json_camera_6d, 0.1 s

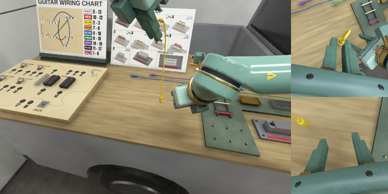R 124 20 452, -4 26 96, 98 -17 8, 43. L 21 -151 338, 43 34 84, 68 48 -55, 10. Base. Head 12 42. Camera 407, 0 -74 -67
{"right": {"position": [0.124, 0.020, 0.452], "rotation": [-0.189, -0.950, 0.250, 0.981, -0.173, 0.084], "gripper": 0.043}, "left": {"position": [0.021, -0.151, 0.338], "rotation": [0.591, -0.806, 0.028, 0.685, 0.483, -0.546], "gripper": 0.010}, "base": [0.000, 0.000, 0.000], "head": [0.208, 0.734]}

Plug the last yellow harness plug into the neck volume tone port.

{"right": {"position": [0.091, 0.030, 0.461], "rotation": [-0.210, -0.953, 0.218, 0.971, -0.177, 0.160], "gripper": 0.040}, "left": {"position": [0.021, -0.151, 0.338], "rotation": [0.591, -0.806, 0.027, 0.684, 0.483, -0.546], "gripper": 0.000}, "base": [0.000, 0.000, 0.000], "head": [0.208, 0.734]}
